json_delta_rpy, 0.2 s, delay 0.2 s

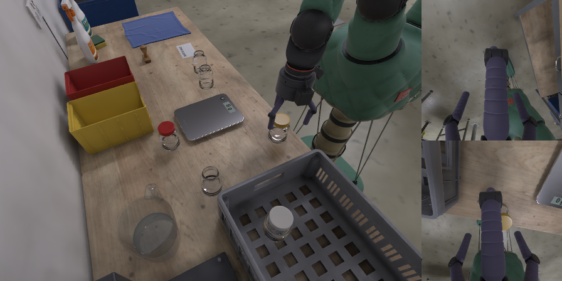R 149 -547 1040, 3 -7 -100, -70 -71 3, 102. L 555 -105 1168, 0 0 -100, 0 -100 0, 102. Camera 489 -896 1520, -59 22 -78, 42 91 -6

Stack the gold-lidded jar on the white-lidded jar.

{"right": {"position": {"x": -1.0, "y": 1.2, "z": -2.3}}}
